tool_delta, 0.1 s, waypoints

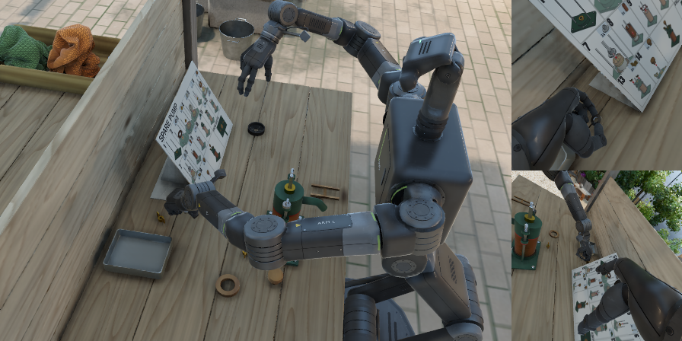R 54 895 1253, -5 100 -7, -65 -9 -76, 96, tips 15 -12 123, 24 103 125, 7 106 125, -10 40 66, -21 39 60. L -144 1192 988, 10 99 12, 79 0 -61, 7, tips 18 -31 106, 18 -62 108, 6 -44 66, -9 -40 59, -21 -40 53. Base. Camera 2000, 4 71 70, 100 -6 0

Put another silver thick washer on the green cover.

R500500500500500501500t500500500i499502499m500500500r500500499l500500499 L515512477496500527493t500498498i501506497m500499497r500499498l500499498 B500500500
